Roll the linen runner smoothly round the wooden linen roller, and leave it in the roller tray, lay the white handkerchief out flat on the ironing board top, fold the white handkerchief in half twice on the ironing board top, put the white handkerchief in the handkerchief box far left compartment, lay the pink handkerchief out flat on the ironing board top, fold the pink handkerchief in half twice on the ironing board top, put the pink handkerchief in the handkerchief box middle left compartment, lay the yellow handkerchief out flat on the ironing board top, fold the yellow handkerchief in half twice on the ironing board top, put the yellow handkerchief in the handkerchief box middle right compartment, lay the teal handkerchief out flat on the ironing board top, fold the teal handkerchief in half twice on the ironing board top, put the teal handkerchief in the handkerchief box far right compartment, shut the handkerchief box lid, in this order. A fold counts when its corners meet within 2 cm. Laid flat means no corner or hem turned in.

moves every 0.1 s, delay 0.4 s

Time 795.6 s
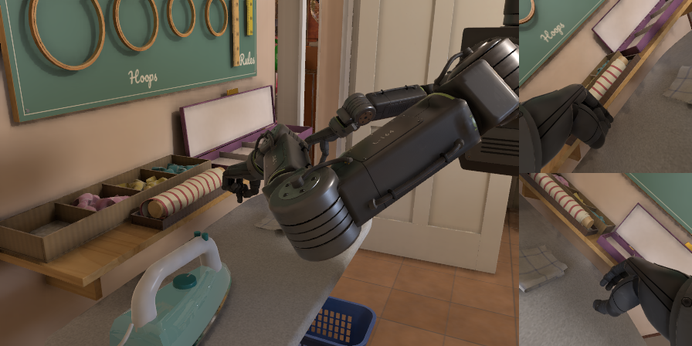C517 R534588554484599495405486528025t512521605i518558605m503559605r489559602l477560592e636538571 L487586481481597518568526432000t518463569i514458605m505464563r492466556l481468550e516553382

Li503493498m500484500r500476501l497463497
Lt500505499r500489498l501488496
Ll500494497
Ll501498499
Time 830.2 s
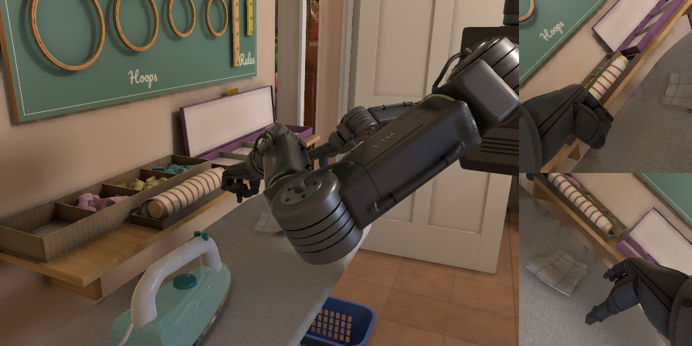C517 R531595534485599497406487532064t513502606i517577606m503580606r490578602l477580590e626551565 L487586482482597518569525432000t518463567i515459605m505463563r492466555l482468550e517554382

R489517478t500509500i500495500m500490500r500493500l500491500
R491517481501501499500t500503500i500495500m500495500r500495500l500496500
R492517485t500503500m500495500r500497500l500496500
R493517487t500503499i500496499m500499499
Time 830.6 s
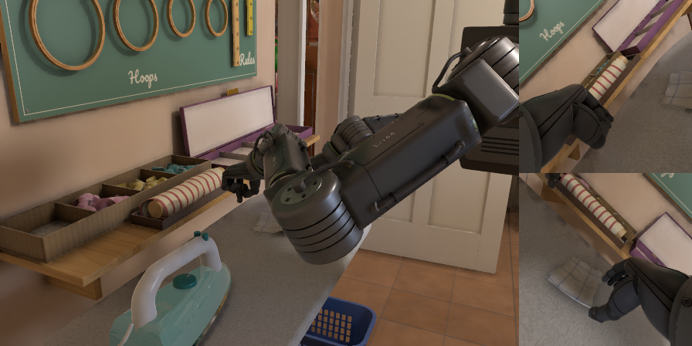C517 R526599522487599498406488532046t513510605i517567605m503570606r490570602l477571592e616558560 L487586482482597518569525432000t518463567i515459605m505463563r492466555l482468550e517554382

R495518490t499500500i500499500m500499500l500501500
R496519492t500503500i500498500m500499500l500499500e494506493
R497520495t501510498i500495499m500497499
R497519497t500501500i500501500m500499500
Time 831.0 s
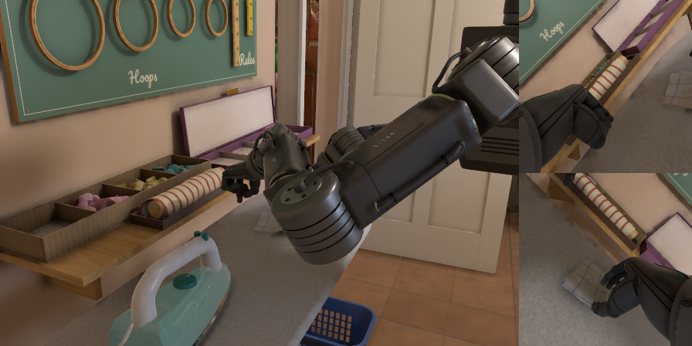C517 R523604516488599499406489533032t513517605i517560606m503562605r490561602l477564592e611563555 L487586482482597518569525432000t518463567i515459605m505463563r492466555l482468550e517554382

R498514499
hold
hold
R501502499
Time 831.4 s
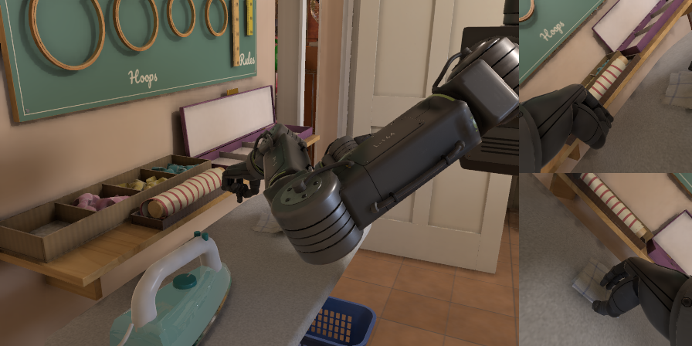C517 R521610513488599500406489533025t513521604i517557605m503560605r490560602l476562592e609565552 L487586482482597518569525432000t518463567i515459605m505463563r492466555l482468550e517554382

hold
hold
R501502500
R502505500
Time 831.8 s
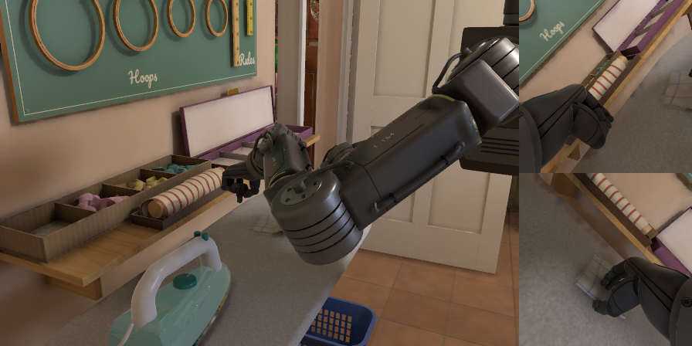C517 R520613513488599500406489533028t513520605i517560605m503560605r490560602l476562592e609566551 L487586482482597518569525432000t518463567i515459605m505463563r492466555l482468550e517554382

R502508499
R502508499
R501506499
R501504500
R501504500t500501500r500497500l500497500
